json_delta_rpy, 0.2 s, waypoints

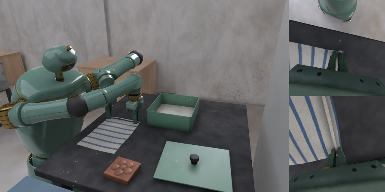R 549 138 14, 0 0 -100, -13 99 0, 8. L 393 119 14, 0 0 -100, -13 99 0, 8. Base. Camera 1077 -669 546, -47 80 -38, 87 49 -3

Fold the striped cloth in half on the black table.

{"right": {"position": {"x": 0.6, "y": -0.9, "z": 1.8}, "rotation": {"roll": -0.3, "pitch": 0.3, "yaw": 0.0}}, "left": {"position": {"x": 0.7, "y": -0.4, "z": 1.4}, "rotation": {"roll": 0.0, "pitch": 0.5, "yaw": 0.0}}, "base": {"forward": 0.0, "left": -0.1, "turn_left": 0.0}}
